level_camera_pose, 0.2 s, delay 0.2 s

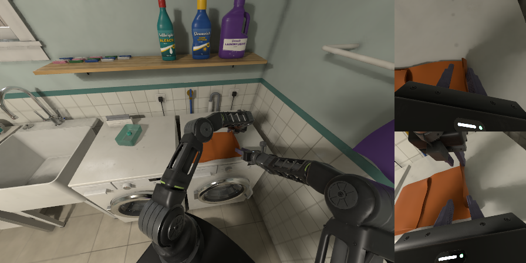R 273 665 528, -26 57 78, 97 17 19, 34. L 251 665 700, -6 86 51, 97 18 -18, 34. Camera 1562, 0 69 72, 100 0 0
R568666382474557578597517519034 L563666425494586551597518482034

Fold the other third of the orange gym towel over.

R572671383473556578596518520000 L566670424494585552597518482010
